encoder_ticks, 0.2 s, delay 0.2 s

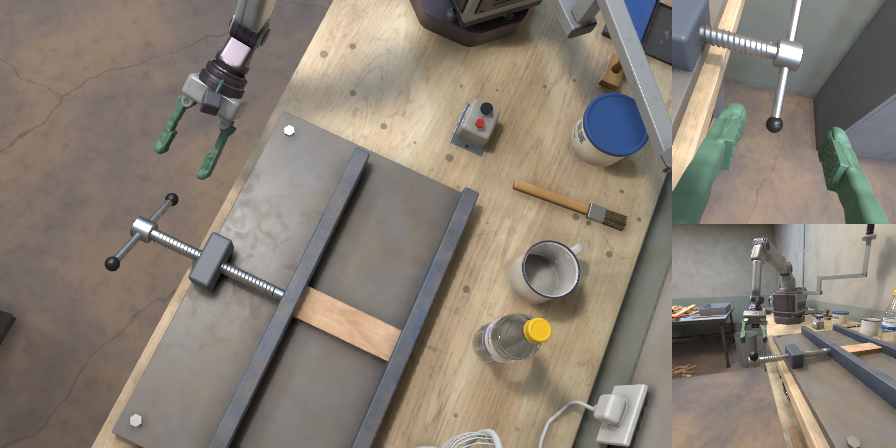R joints -9 73 93 -34 -46 5, 568 176 971, 68 51 -53, 63 -78 6, 60. Camera 532 578 1949, -14 -22 -96, -94 34 6
1947,2875,3107,1665,1530,2107,60

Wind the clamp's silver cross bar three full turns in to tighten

1952,2826,3153,1655,1531,2112,60
